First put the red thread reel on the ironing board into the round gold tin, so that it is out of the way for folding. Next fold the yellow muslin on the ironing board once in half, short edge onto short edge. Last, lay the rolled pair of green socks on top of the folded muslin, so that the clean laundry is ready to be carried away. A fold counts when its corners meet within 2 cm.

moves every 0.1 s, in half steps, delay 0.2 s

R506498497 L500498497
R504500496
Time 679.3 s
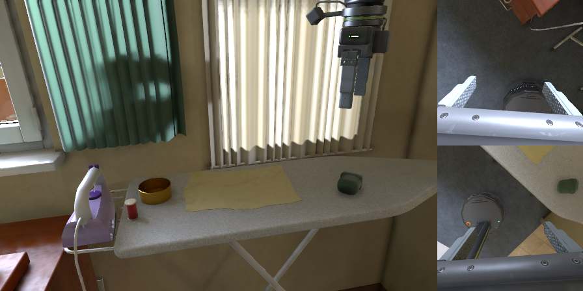C521 R564536382500600500558500581110e636488392 L409617310500600500558500581110e463576262

R497500494497502503500
R489500491493502507500e499508504
R480502486490504513500
R469502483484508518500e494526517
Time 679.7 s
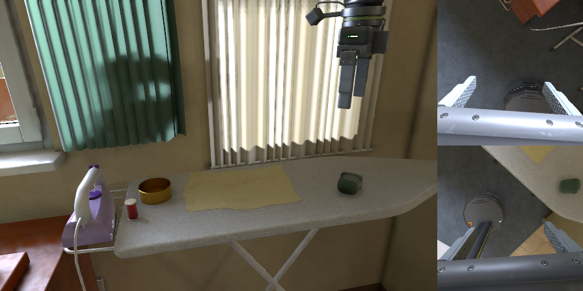C521 R563536382499600498559502581110e636487391 L409617310500600500558500581110e463576262

R459500478478510521500e496524513
R451498472474512525500e494532517
R441492468470516529500e491540520
R433482468461518532500e490548521
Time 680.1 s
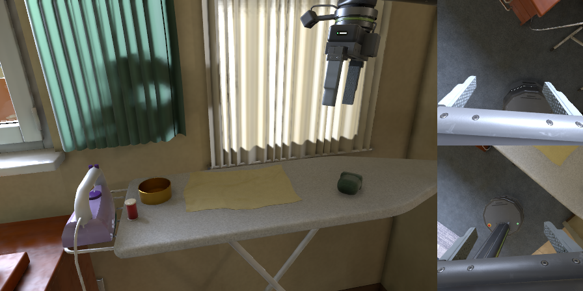C521 R554537378484598485562522575110e635492394 L409617310500600500558500581110e463576262

R427472471456520535500
R421464476451524536500
R418452482444528537500
R418438490439532537500
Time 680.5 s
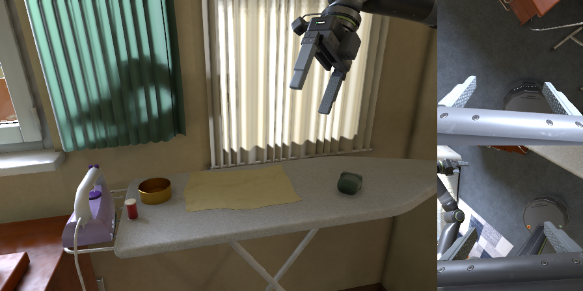C521 R538532372458582461562558553110e633501398 L409617310500600500558500581110e463576262

R419428503433536537500
R425420523426536538500
R430416548419538537500
R438418574413540534500
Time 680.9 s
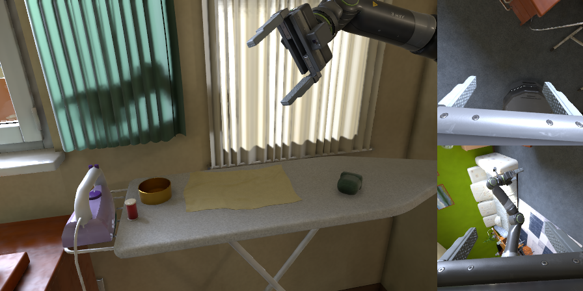C521 R519518372427541445548588501110e630515402 L409617310500600500558500581110e463576262

R448428598408540531500
R460446622403542530500
R472470644399542528500
R486500661395542527500
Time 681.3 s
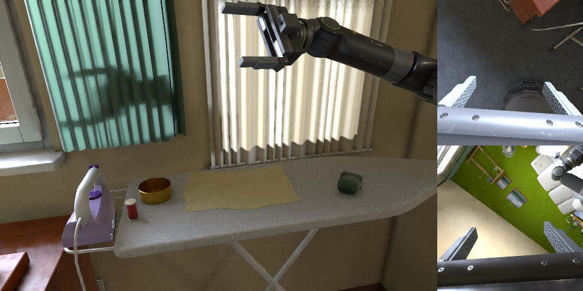C521 R506502391409486462517572433110e625534404 L409617310500600500558500581110e463576262

R497538670391540525500
R507578668385538522500
R512616659371532525500
R508638629357518533500
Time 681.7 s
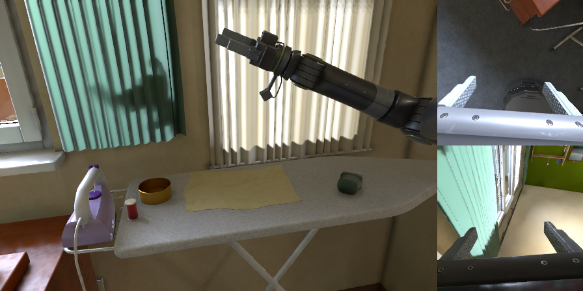C521 R502506427410459516483499402110e618554400 L409617310500600500558500581110e463576262

R492634578355502540500
R474610531365490545500
R459588498375484546500
R448578481379484545500
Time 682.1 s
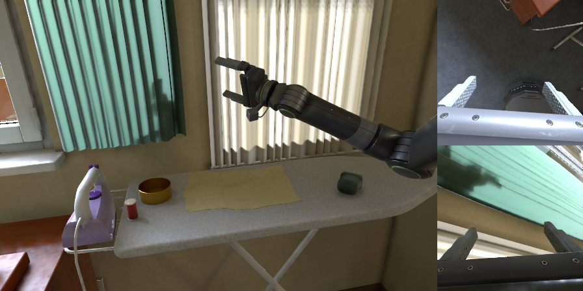C521 R501535452421482559489410457110e608571393 L409617310500600500558500581110e463576262

R437580472379486536500
R426584466381490524500
R426578463399496505500
R433566462422498489500
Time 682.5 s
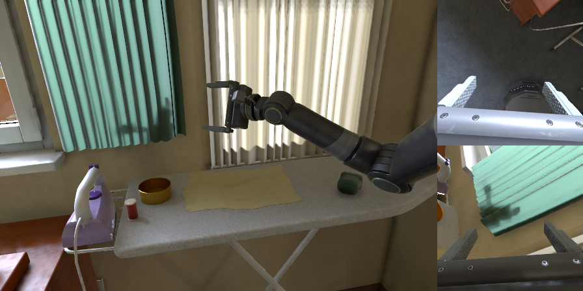C521 R488554448416512553518414548110e597577390 L409617310500600500558500581110e463576262

R443554461441498479500
R451546458452496477500
R458538451459494475500
R463528447462494475500
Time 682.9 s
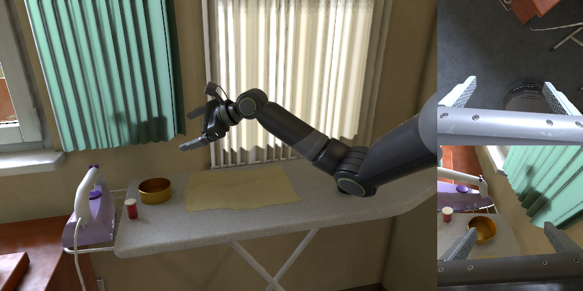C521 R473568440418545535512453588110e578578389 L408617310500600500558500581110e463576262

R468520444466494477500
R474514444471492478500
R478510446475492480500
R484506452479492481500 L503498497
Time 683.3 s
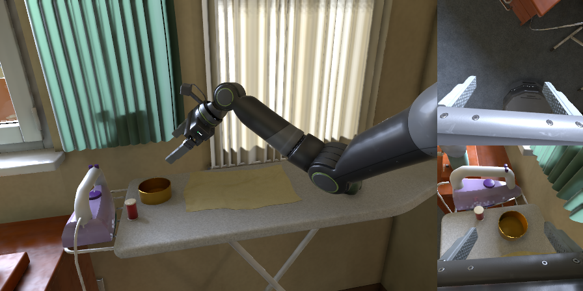C521 R465575429427567516501479598110e563574388 L409617310500600500558500581110e463577262

R488502456482494484500
R492498463485494487500
R493498470489496491500
R498498477493496493500
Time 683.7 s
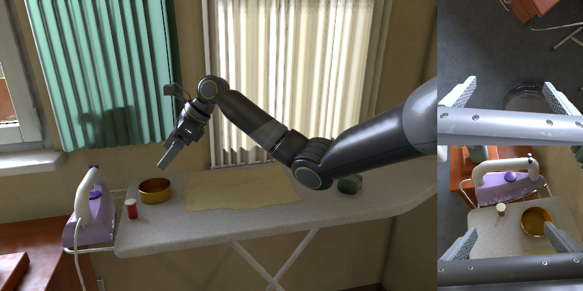C521 R461576419436577500494495600110e553570386 L409617310500600500558500581110e463577262

R500498486496498496500
hold
hold
hold
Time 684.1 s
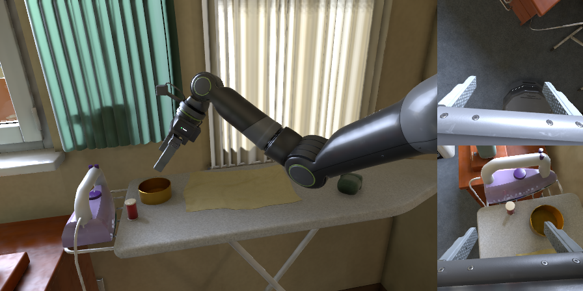C521 R460576415440580495492500600110e549569386 L409617310500600500558500581110e463577262

hold
R503498497
R504496496
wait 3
R489512497500500500460
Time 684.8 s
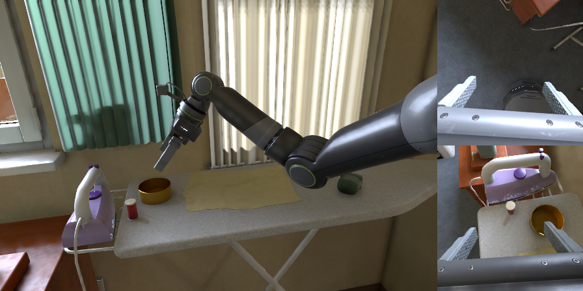C521 R461576415440580495492500600110e549569386 L409617310500600500558500581110e463577262

R479528495500500500460
R470540495500500500460
R465548495
R462550495500500500466
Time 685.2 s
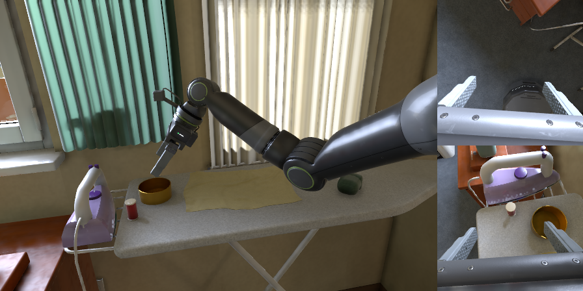C521 R458581415440580495492500600104e548569384 L409617310500600500558500581110e463577262

R463552497
R463550497
R465552495
R463550494
